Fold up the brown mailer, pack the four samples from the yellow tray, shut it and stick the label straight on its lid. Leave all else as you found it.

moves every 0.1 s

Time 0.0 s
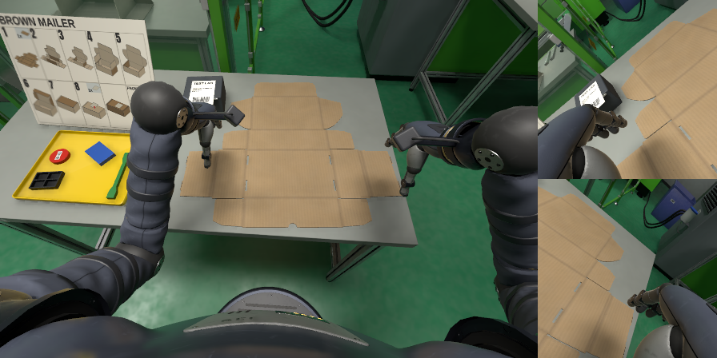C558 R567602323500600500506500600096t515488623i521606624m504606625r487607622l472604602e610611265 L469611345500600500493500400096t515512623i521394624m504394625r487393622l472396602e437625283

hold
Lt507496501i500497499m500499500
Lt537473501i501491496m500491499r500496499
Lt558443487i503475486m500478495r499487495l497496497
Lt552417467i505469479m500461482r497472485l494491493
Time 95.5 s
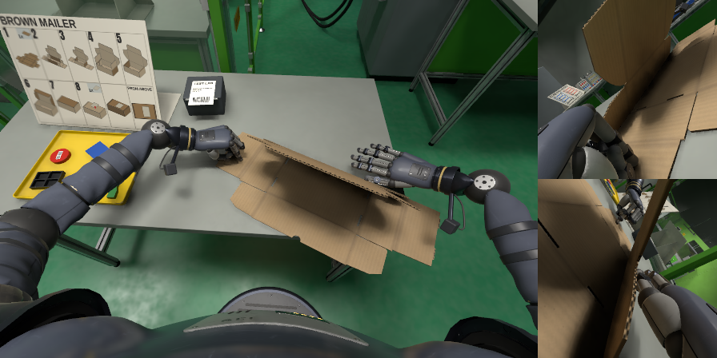C558 R580645342485588545412468534026t548606574i527643597m504650606r483645597l460623585e618610238 L480644359547588509413548485000t521456580i517451625m506456574r490460566l478461560e396603288

Li502511496
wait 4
Li501509496
hold
Rt502500500
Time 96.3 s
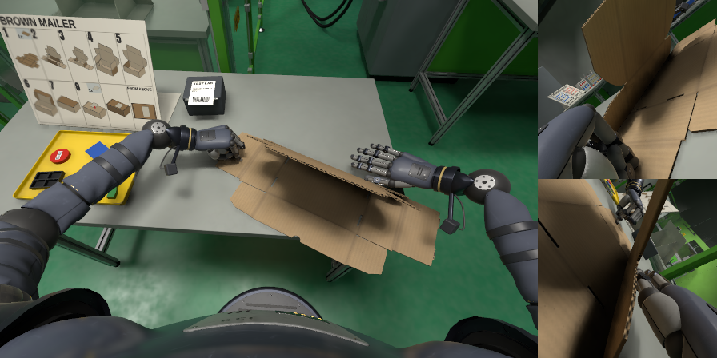C558 R580645342485588545412468534026t548606574i527643597m504650606r483645597l460623585e617610237 L480644359547588509413548485000t521456580i517453624m506456574r490460566l478461560e396603288

Li502509496
hold
Rt503499500
Rt504499500 Li501509496
Rt504498500
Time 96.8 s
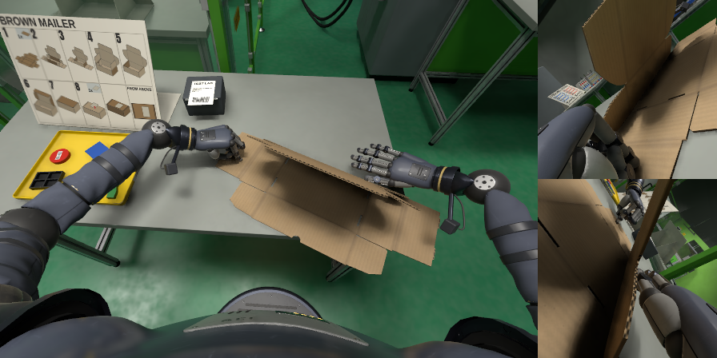C558 R580645342485588545412468534025t548606574i527643597m504650606r483645597l460623585e617610237 L480644359547588509413548485000t521456580i518453624m506456574r490460566l478461560e396603288

Li501508496
Rt504498500 Li501508496
Rt504499500 Li502510495
Rt503500500
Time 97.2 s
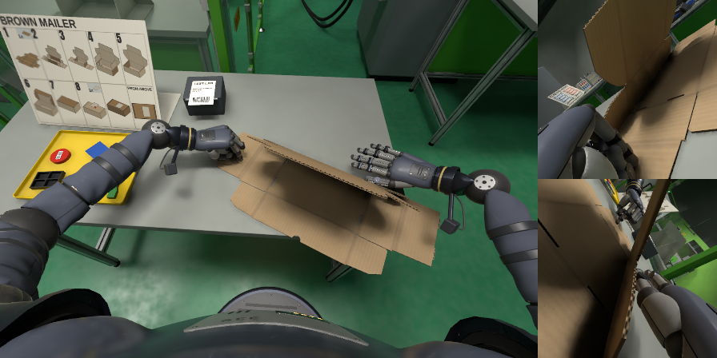C558 R580645342485588545412468534026t549605574i527643597m504650606r483645597l460623585e618610237 L480644359547588509413548485000t521456580i517451625m506456574r490460566l478461560e396603288

Rt504499500
Rt502500500 Li501510496
Rt502499500 Li502511496
hold
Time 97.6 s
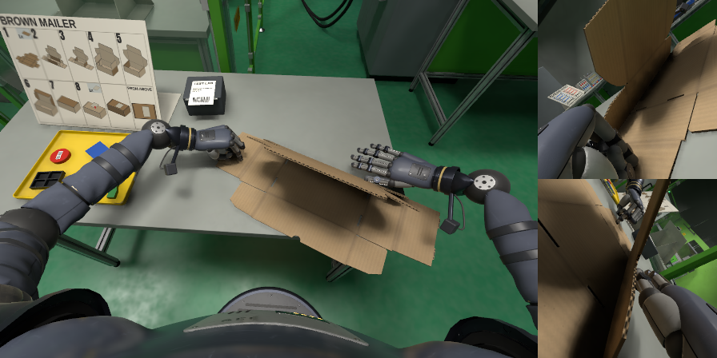C558 R580645342485588545412468534026t549606574i527643597m504650606r483645597l460623585e618610238 L480644359547588509413548485000t521456580i517451625m506456574r490460566l478461560e396603288

Li502512495
Li502512495
R500499502499500501500
R501496503497501503500 Li502512495
R504494506494502505500t502500500
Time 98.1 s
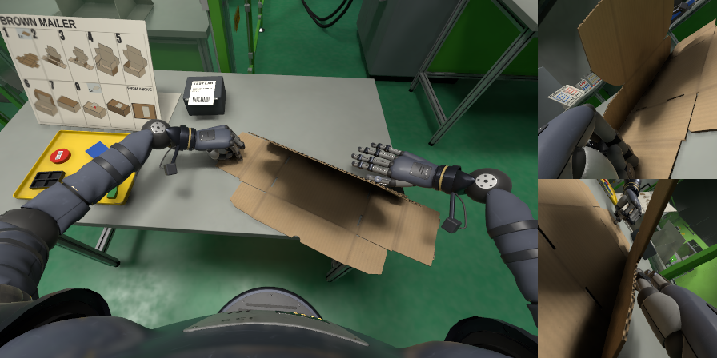C558 R580644342483589543412467535026t549606574i527643597m504650606r483645597l460623585e618610238 L480644359547588509413548485000t521456580i517451625m506456574r490460566l478461560e396603288

R507495510492502506500t502499500
R509497513493502506500t501500500 Li502512495
R509499516496501505500 Li502513495
R508501518
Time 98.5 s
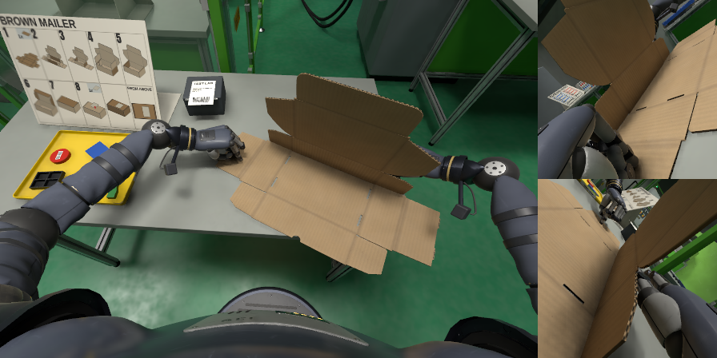C558 R584642346476590536417462540026t550605574i527643597m504650606r483645597l460623585e618609245 L480644359547588509413548485000t521456580i517452625m506456574r490460566l478461560e396603288

R507502519500501502500t499501501 Li502512495
R507504518500502502500t504499500
R507507516500502501500t505499500
R508509515500503501500
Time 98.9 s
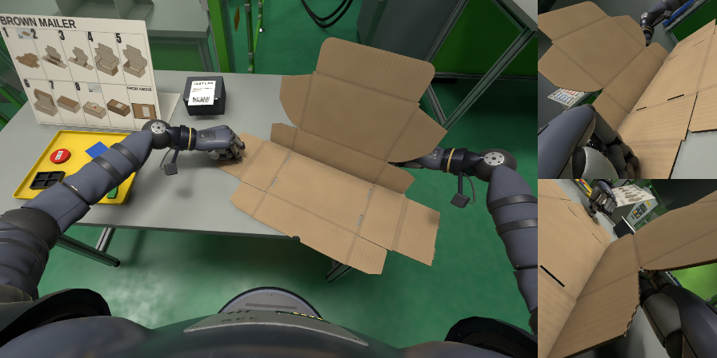C558 R587643353475590536418460542027t553605574i527643597m504650606r483645597l460623585e616610251 L480644359547588509413548485000t521456580i517452624m506456574r490460566l478461560e396603288

R508511514500503502500t503499500
R506511513500502502500
R504510510500502501500
R503507507
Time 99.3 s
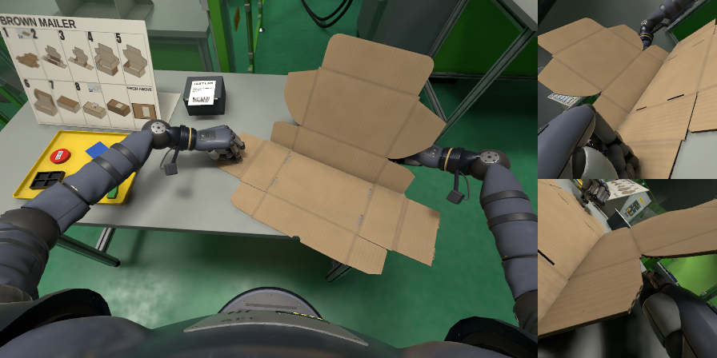C558 R590647358473589537421458545028t555604574i527643597m504650606r483645597l460623585e613612255 L480644359547588509413548485000t521456580i517452624m506456574r490460566l478461560e396603288

R501504504
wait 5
R499501502
hold
hold
hold
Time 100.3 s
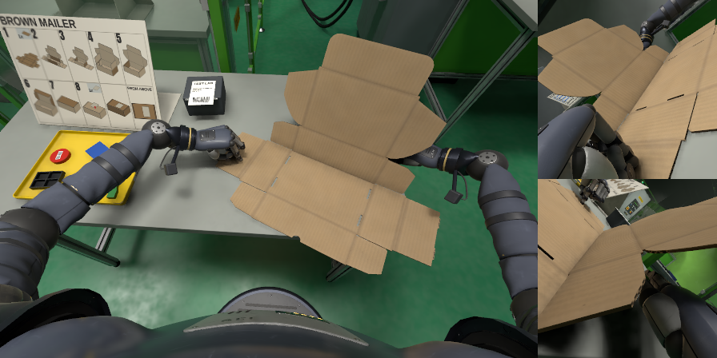C558 R590648359474589537421458545028t556604574i527643597m504650606r483645597l460623585e613612256 L480644359547588509413548485000t521456580i517452624m506456574r490460566l478461560e396603288

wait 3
Li502511495
hold
hold
Li502512495
Li502511495
hold
Li502512495
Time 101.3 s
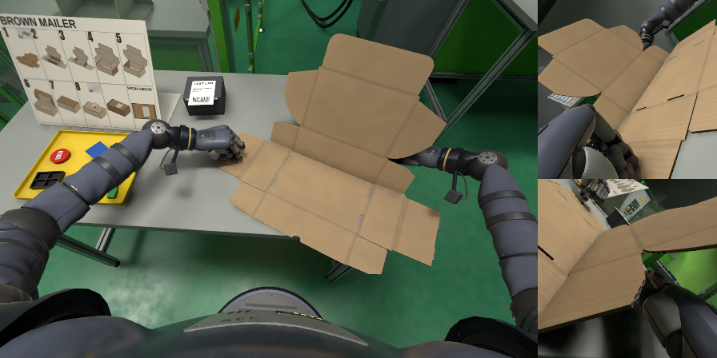C558 R590648359474589537421458545028t556604574i527643597m504650606r483645597l460623585e613612256 L480644359547588509413548485000t521456580i517452625m506456574r490460566l478461560e396603288

Li503513494
hold
Li502513495
Li502512495
hold
Li499513494
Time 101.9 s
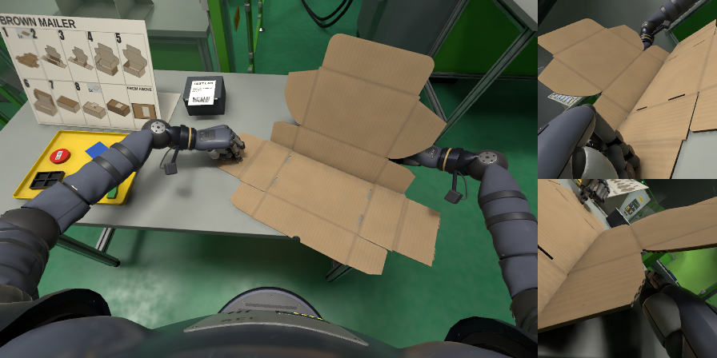C558 R590648359474589537421458545028t556604574i527643597m504650606r483645597l460623585e613612256 L480644359547588509414548485000t521456580i517453624m506456574r490460566l478461560e396603288

hold
hold
hold
Li502513495
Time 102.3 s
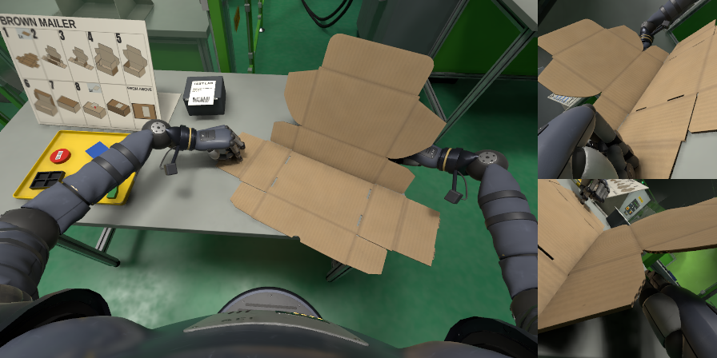C558 R590648359474589537421458545028t556604574i527643597m504650606r483645597l460623585e613612256 L480643359547588509413548485000t521456580i517452624m506456574r490460566l478461560e396603288

hold
hold
hold
hold
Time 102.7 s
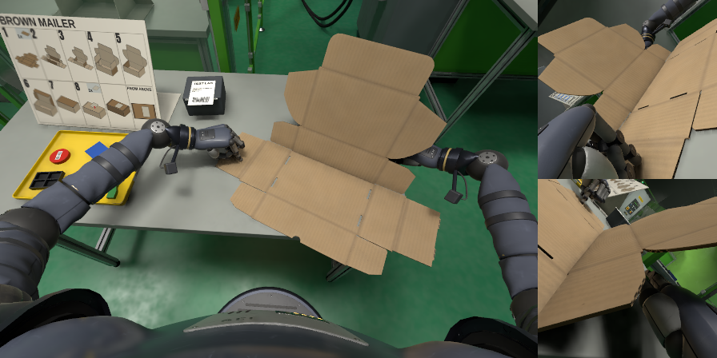C558 R590648359474589537421458545028t556604574i527643597m504650606r483645597l460623585e613612255 L480643360547588510414548485000t521456580i521452625m506456574r490460566l478461560e396603288

R499500501
hold
hold
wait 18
L499507495
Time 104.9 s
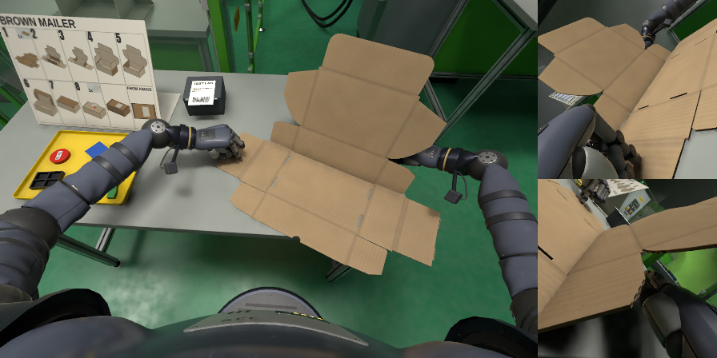C558 R590648359474589537421458545028t556604574i527643597m504650606r483645597l460623585e613612255 L480643359547588509413548484000t521456580i521452625m506456574r490460566l478461560e396603288

L500498494499500502500
L504491493500495501500i498511495
L510487491501490499500i500507496
L521488483501488497500i498499501
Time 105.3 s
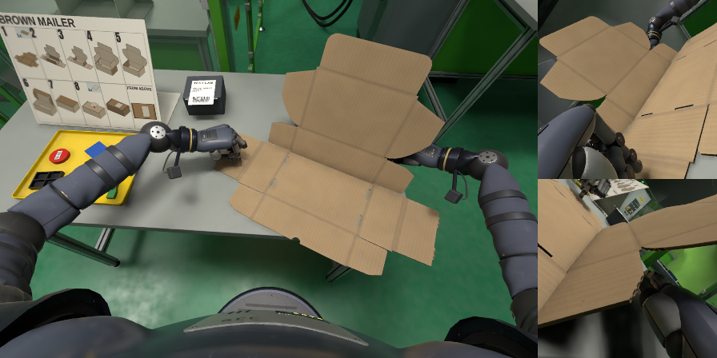C558 R590648358474589537421458545028t556604574i527643597m504650606r483645597l460623585e613612255 L483639355545588514415547476000t521457580i520462620m506456574r490460566l478461560e393602284

L529493477501487497500i497494502
L530496476501489497500i499495502
L527497477500491497500i499495502
L527498477500491497500
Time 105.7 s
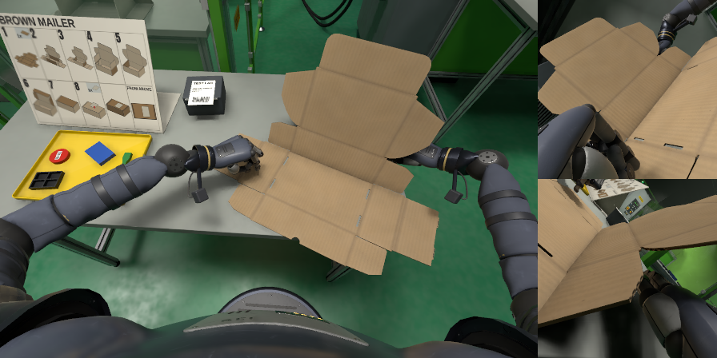C558 R590648358474589537421458545028t556604574i527643597m504650606r483645597l460623585e613612255 L496638345546586521422551463000t521456580i518456623m506456574r490460566l478461560e390601281

L529499478501491497500
L530499479501491497500i500498501
L531501478501489497500
L533502478502489498500
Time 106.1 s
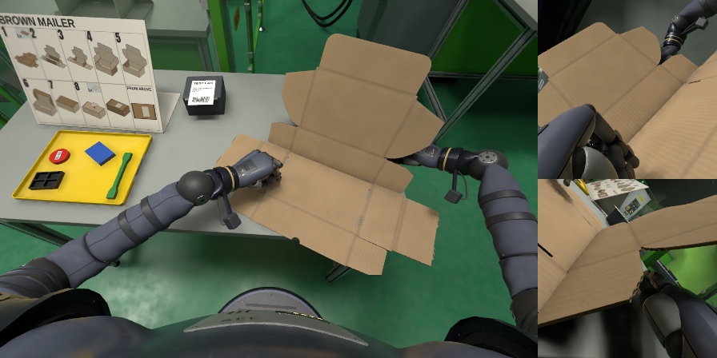C558 R590648358474589537421458545028t556604574i527643597m504650606r483645597l460623585e613612255 L510637336547583529431555453000t521456580i518453624m506456574r490460566l478461560e402617269

L534503478503490498500i499498501
L535503479503490498500
L535504478502490498500i500499500
L535505478503490498500
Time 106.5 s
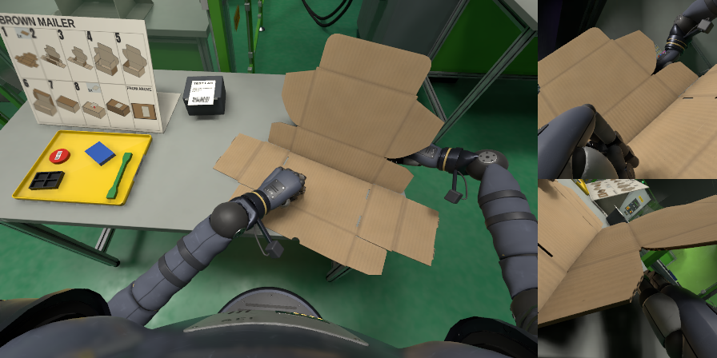C558 R590648358474589537421458545028t556604574i527643597m504650606r483645597l460623585e613612255 L525639327545581539441559445000t521456580i518454624m506456574r490460566l478461560e425632249

L535508479503489497500i500499500
L531510482503490497500
L521514488502494499500i499498501
L510515494501497500500
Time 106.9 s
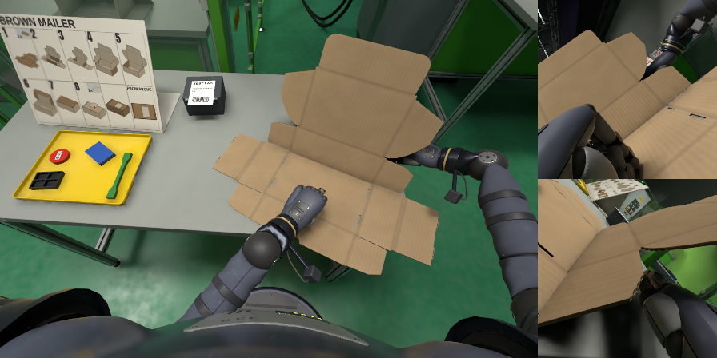C558 R590648358474589537421458545028t556604574i527643597m504650606r483645597l460623585e613612255 L536643321542578547449563441000t521456580i517454624m506456574r490460566l478461560e446633229

L503510499
hold
hold
hold
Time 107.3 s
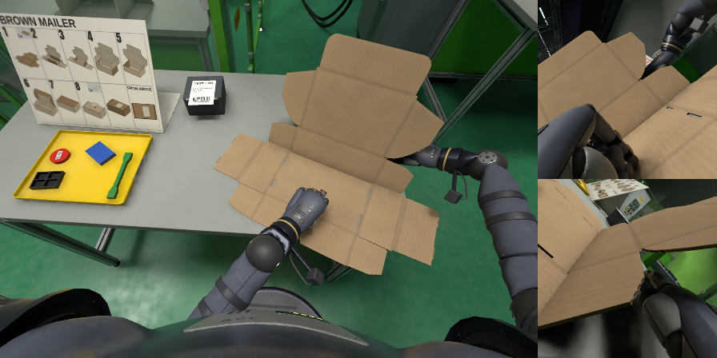C558 R590648358474589537421458545028t556604574i527643597m504650606r483645597l460623585e613612255 L536644320542577547450563441000t521456580i517452625m506456574r490460566l478461560e448633227

hold
L500506500
L500508500
L500508501
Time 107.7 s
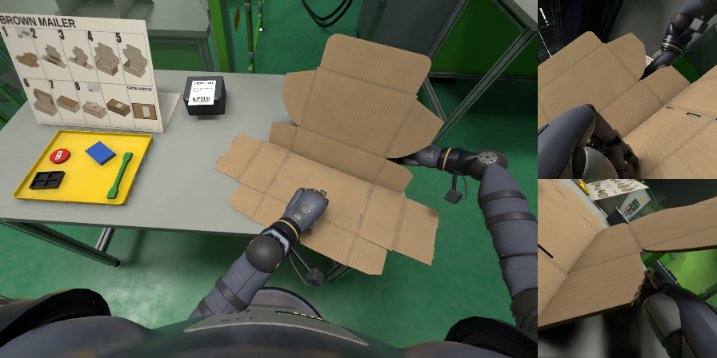C558 R590648359474589537421458545028t556604574i527643597m504650606r483645597l460623585e613612255 L536644320542577548450564441000t521456580i517451625m506456574r490460566l478461560e449633227

L500508501
L501509501
Li500502499
L500509501
Li501503499
Li500501500
Li500500501
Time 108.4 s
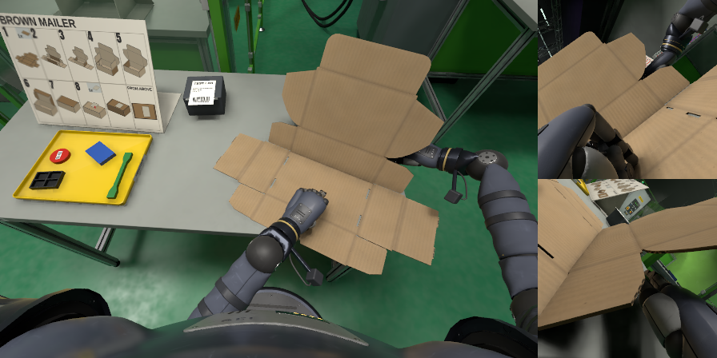C558 R590648359474589537421458545028t556604574i527643597m504650606r483645597l460623585e613612255 L536644320543577548451564441000t521456580i517450625m506456574r490460566l478461560e448633227

Li500502499
L501509502i501505498
R499499500
R493495499499499499500 Li501504499
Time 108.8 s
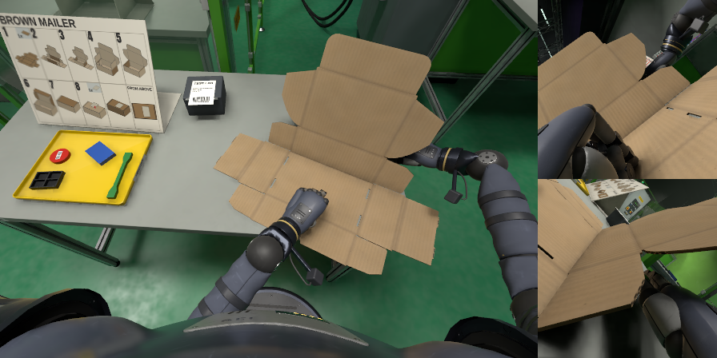C558 R590648358474589537421458545028t556604574i527643597m504650606r483645597l460623585e613612255 L537644321543577548451564441000t521456580i517452624m506456574r490460566l478461560e449633227

R487490496500498499500
R485489494500497498500
R486491491500497498500 L500510500
R487493488500497499500
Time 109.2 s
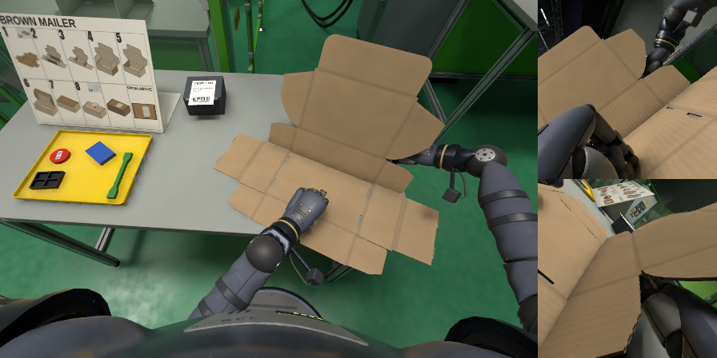C558 R584643356475590536418460542028t555604575i527643597m504650606r483645597l460623585e615611253 L537644320543577548451564441000t521456580i517452625m506456574r490460566l478461560e449633227

R489495486500497498500
R490497485500498498500
R490500483500499498500
R491502482502500496500
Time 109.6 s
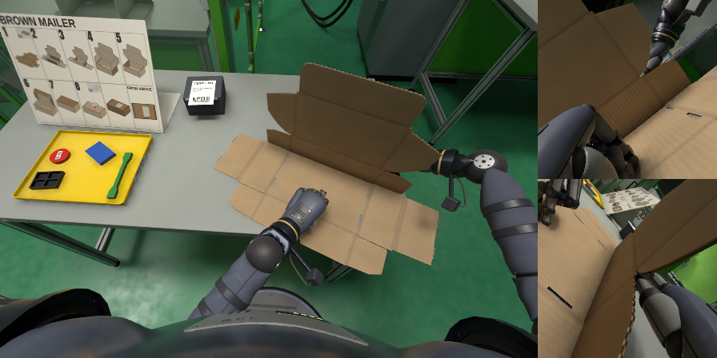C558 R579642348477591536416463540027t554604575i527643597m504650606r483645597l460623585e617610246 L537644320543577548451564441000t521456580i517451625m506456574r490460566l478461560e448633227

R493502485503500496500t502499499 Li500504498
R496502491502500498500
Rt503499499 Li500505498
Rt504499500 Li500503499
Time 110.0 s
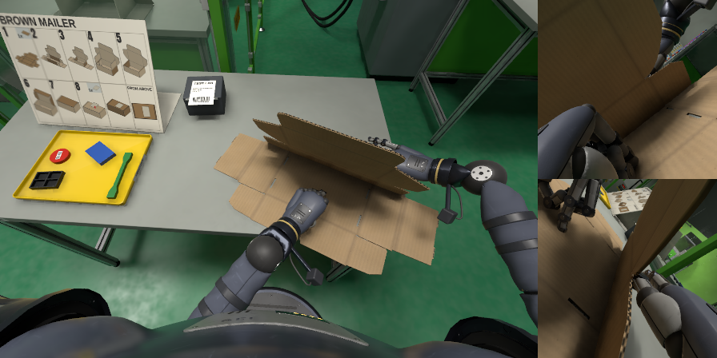C558 R577642344481590539415465539027t553604574i527643597m504650606r483645597l460623585e618610241 L537644320543577548451564441000t521456580i517452624m506456574r490460566l478461560e448633227

Rt506499500
Rt504499500
R500501498501500499500
R499502497502500498500t503499500m500499500
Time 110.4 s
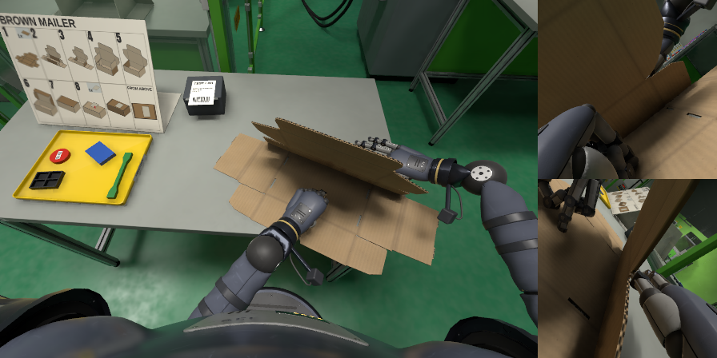C558 R577642344481590539415465539027t555604574i527643597m504650606r483645597l460623585e618610241 L537644320543577548451564441000t521456580i517452625m506456574r490460566l478461560e449633227

R498503496502500498500m500503496
R498503496502500498500
R499503496502500498500t504498500
R499503497502500498500
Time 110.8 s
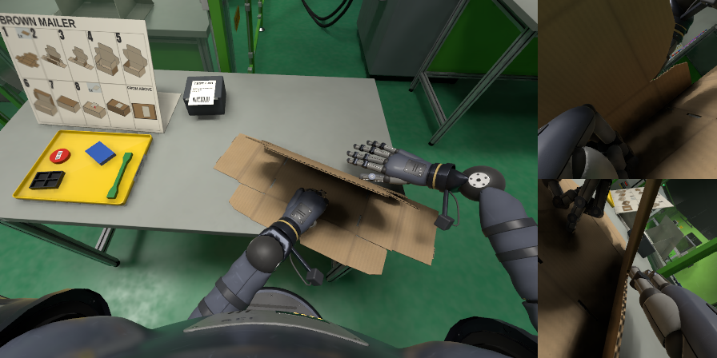C558 R577643342484589542414467539027t555604574i527643597m504650607r483645597l460623585e618610238 L537644320543577548451564441000t521456580i517452625m506456574r490460566l478461560e449633227

R499504497502500498500
R499504497
R499502499501499499500t502499501
hold
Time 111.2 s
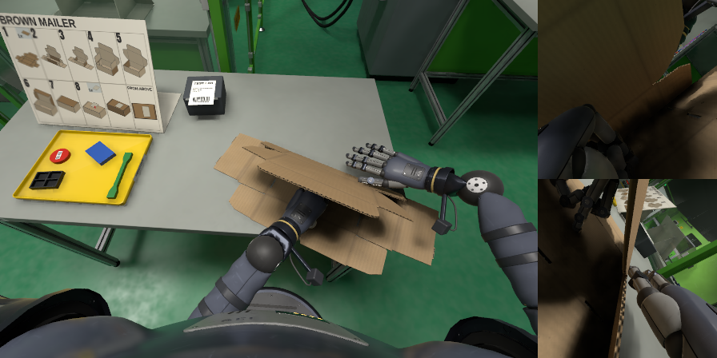C558 R576644341485589543413467538027t555604574i527643597m504650606r483645597l460623585e617610236 L537644320543577548451564441000t521456580i517452625m506456574r490460566l478461560e449633227

hold
Rt504498501
Rt505498501
hold
Rt505498500
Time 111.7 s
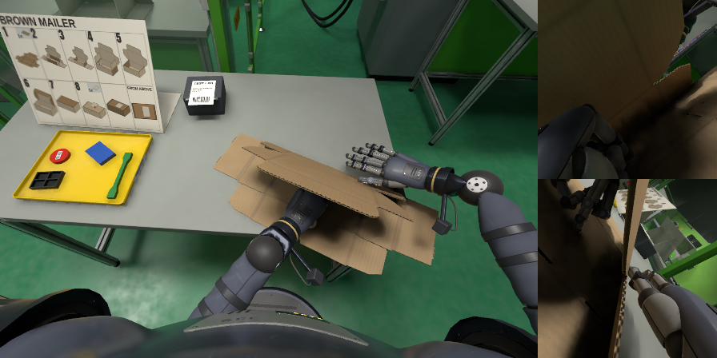C558 R576644341485589543413467538027t554604575i527643597m504650606r483645597l460623585e617610236 L537644320543577548451564441000t521456580i517452625m506456574r490460566l478461560e449633227

hold
Rt505498500
Rt506498500
hold
hold
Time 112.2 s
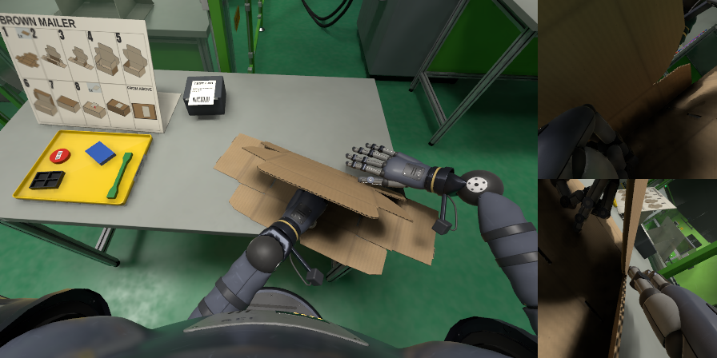C558 R576644341485589543413467538027t555604574i527643597m504650606r483645597l460623585e617610236 L537644320543577548451564441000t521456580i517452625m506456574r490460566l478461560e449633227

Rt507497500
Rt506497500
hold
hold
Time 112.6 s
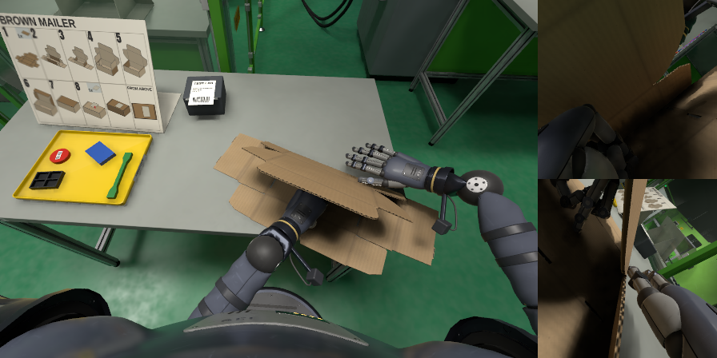C558 R576644341485589543413467538028t555604574i527643597m504650606r483645597l460623585e617610236 L537644320543577548451564441000t521456580i517452625m506456574r490460566l478461560e448633227

Rt505498500
Rt507497500
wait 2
Rt508497500
Li500502499
Rt507497500
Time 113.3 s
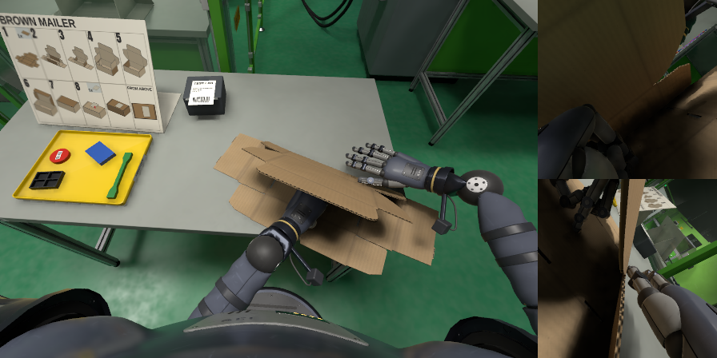C558 R576644341485589543414467538028t556604574i527643597m504650606r483645597l460623585e617610236 L537644320543577548451564441000t521456580i517452625m506456574r490460566l478461560e449633227

Rt505498500
Li500501499
Rt504498500
Li500500499
hold
Rt507497500 Li500499500
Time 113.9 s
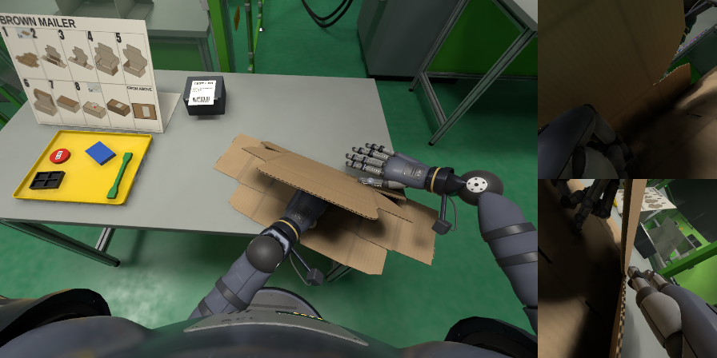C558 R576644341485589543413467538028t556603574i527643597m504650606r483645597l460623585e617610236 L537644320543577548451564441000t521456580i517452625m506456574r490460566l478461560e449633227

Rt508497500
Li499498500
Rt507497500
Rt505498500 Li499498500
Li499498500
Rt507497500 Li499497500
Rt506498500
Rt505498500
Rt504498500
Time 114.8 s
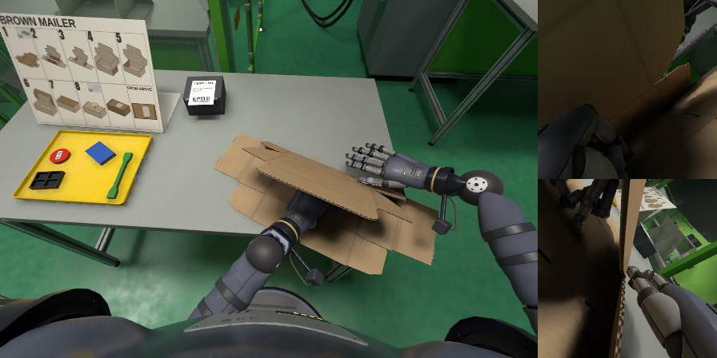C558 R576644341485589543413467538028t556604574i527643597m504650606r483645597l460623585e617610236 L537644320543577548451564441000t521456580i517451625m506456574r490460566l478461560e448633227

Rt502499500 Li499497500
Rt504498500 Li499497501
Rt505498500 Li499496501
Rt504498500 Li499497500
Li500499500
Rt503499500 Li499499500
Rt498501501 Li499498500
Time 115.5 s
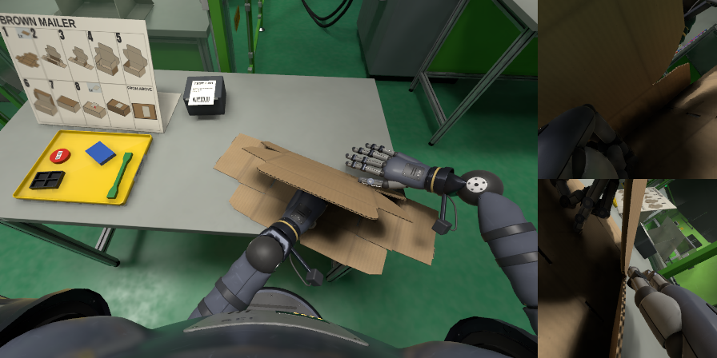C558 R576644341485589543413467538028t555603574i527643597m504650606r483645597l460623585e617610236 L536644320543577548451564441000t521456580i517450625m506456574r490460566l478461560e448633227

Rt501500501
Rt500500501
Rt498501500 Li499498500
Rt498500500
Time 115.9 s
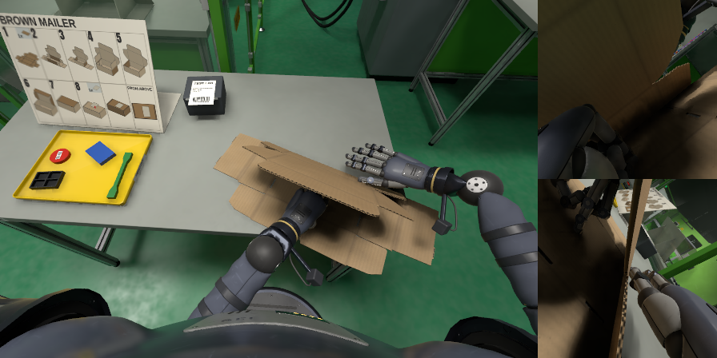C558 R576644341485589543413467537027t553605575i527643597m504650606r483645597l460623585e617610236 L536644320543577548451564441000t521456580i517450625m506456574r490460566l478461560e448633227

Rt497501500
Rt500499500
Rt501500500
hold
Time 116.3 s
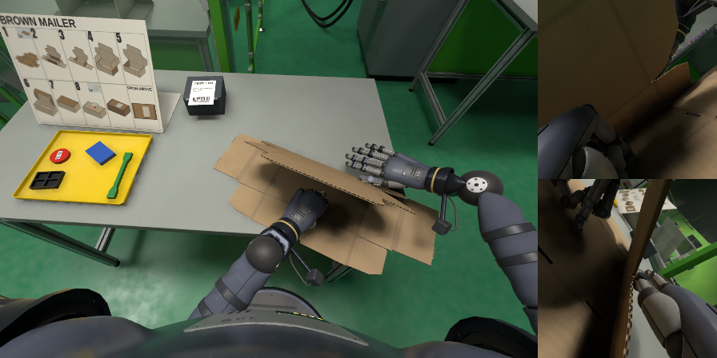C558 R576644341485589543413467537026t549606574i527643597m504650606r483645597l460623585e617610236 L536644320543577548451564441000t521456580i517450625m506456574r490460566l478461560e448633227

hold
Rt502499500
Rm500499500
Rm500503496
Li499497500
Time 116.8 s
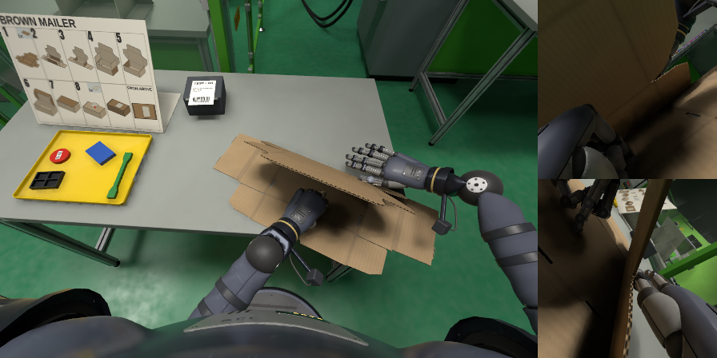C558 R576644341485589543413467537025t549605574i527643597m504648608r483645597l460623585e617610236 L536644320543577548451564441000t521456580i517450625m506456574r490460566l478461560e448633227

hold
hold
hold
hold
Li499497500
hold
Li499497500
Li499496500
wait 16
Li499496500
Rt502500500
Rt503499500
Rt502500500
hold
hold
hold
Rt502499500
hold
hold
hold
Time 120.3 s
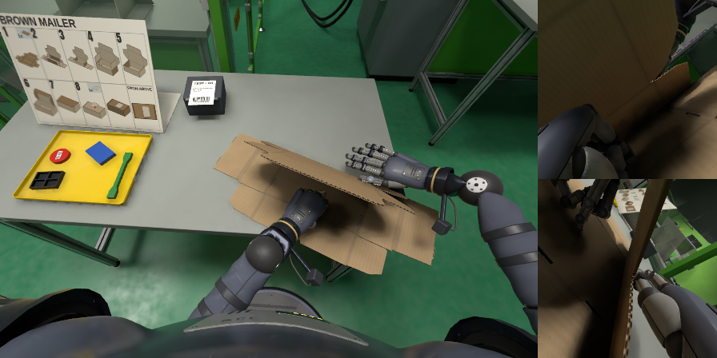C558 R576644341485589543413467537026t549606574i527643597m504650606r483645597l460623585e617610236 L536644320543577548451564441000t521456580i517450625m506456574r490460566l478461560e448633227

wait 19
Rm500499500
Rm500503496
hold
hold
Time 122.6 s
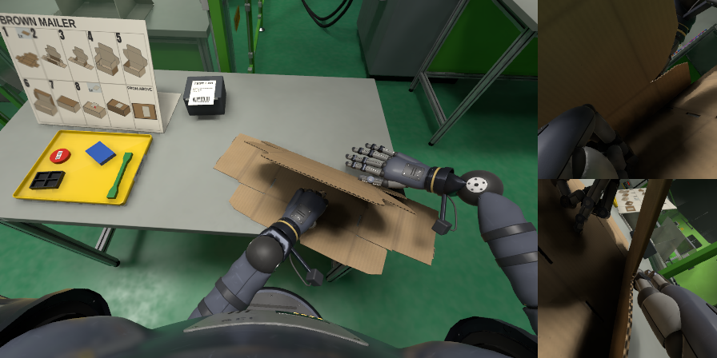C558 R576644341485589543413467537026t549606574i527643597m504650607r483645597l460623585e617610236 L536644320543577548451564441000t521456580i517450625m506456574r490460566l478461560e448633227

Li499496501
hold
Li499495501
hold
Rt502500500 Li499496500
hold
hold
Rt502499500
hold
Rt503499500
Rt502499500
hold
Li499497500
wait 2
Rt503499500
Rt502500500
Rt504499500
Rt502500500
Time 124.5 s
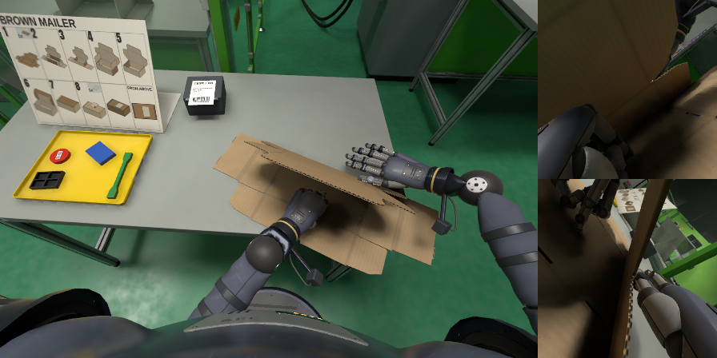C558 R576644341485589543413467537026t549606574i527643597m504650606r483645597l460623585e617610236 L536644320543577548451564441000t521456580i517450625m506456574r490460566l478461560e448633227

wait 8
Rt502499501
hold
hold
hold
hold
hold
Rt502499500
Li500497500
Rt502500500
hold
Rt502500500
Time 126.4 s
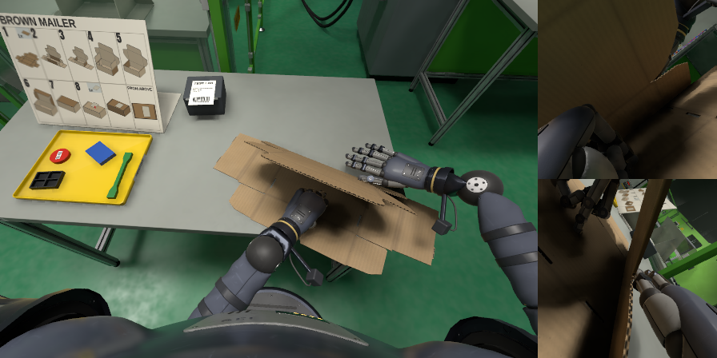C558 R576644341485589543413467537026t549606574i527643597m504650606r483645597l460623585e617610236 L536644320543577548451564441000t521456580i517450625m506456574r490460566l478461560e448633227

hold
Rt502499500
Rt503499500 Li499497500
hold
Rt505498500
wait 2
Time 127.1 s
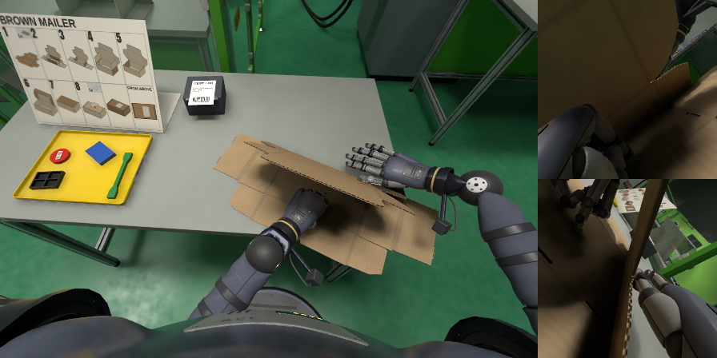C558 R576644341485589543413467538026t550605574i527643597m504650606r483645597l460623585e617610236 L537644320543577548451564441000t521456580i517450625m506456574r490460566l478461560e448633227

hold
R501501500t503499500
hold
Rt502500500
Rt501500500
hold
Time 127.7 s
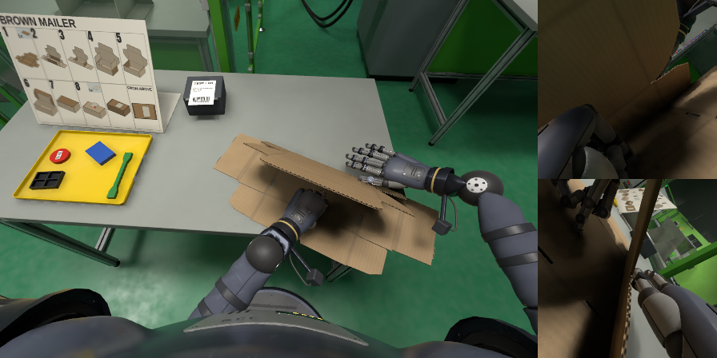C558 R576644341486589543413467538026t550606574i527643597m504650606r483645597l460623585e618610236 L537644320543577548451564441000t521456580i517450625m506456574r490460566l478461560e448633227

hold
hold
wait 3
Rm500499500
Rm500503496
